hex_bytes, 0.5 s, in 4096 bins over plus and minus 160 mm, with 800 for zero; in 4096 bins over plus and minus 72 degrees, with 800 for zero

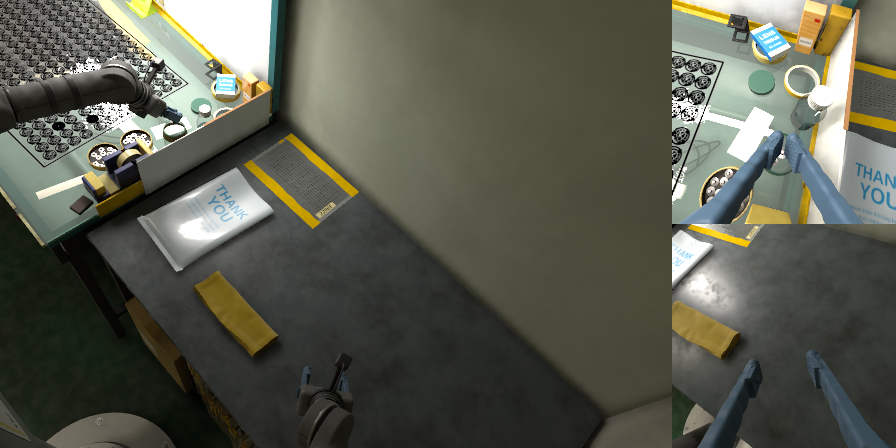R 137 1102 296, 9 83 55, 99 0 -15, 60. L -288 1116 1005, 35 84 42, 77 0 -64, 3. Camera 1272, 12 84 52, 99 -15 0

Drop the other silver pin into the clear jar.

8008018008008008008417E88048288057F57F6D47
